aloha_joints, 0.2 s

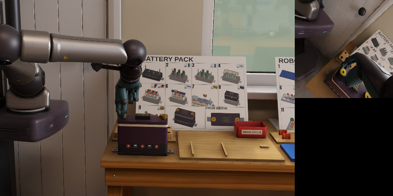R joints 73 66 92 108 -29 78 -83, 385 -6 117, 0 0 -100, -38 92 0, 17, tips 14 29 124, 24 60 125, 6 62 125, -10 40 60, -21 40 55. Torso joints 568. Base. Camera 734 -1326 475, -20 96 -22, 98 20 1
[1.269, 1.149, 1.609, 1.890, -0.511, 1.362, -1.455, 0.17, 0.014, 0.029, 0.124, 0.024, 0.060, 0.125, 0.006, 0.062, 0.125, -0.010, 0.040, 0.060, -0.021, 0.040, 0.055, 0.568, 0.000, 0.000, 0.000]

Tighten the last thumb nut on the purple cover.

[1.369, 1.094, 1.611, 1.966, -0.486, 1.185, -1.288, 0.01, 0.017, 0.056, 0.114, 0.021, 0.047, 0.121, 0.006, 0.049, 0.120, -0.010, 0.041, 0.058, -0.021, 0.040, 0.053, 0.568, 0.000, 0.000, 0.000]
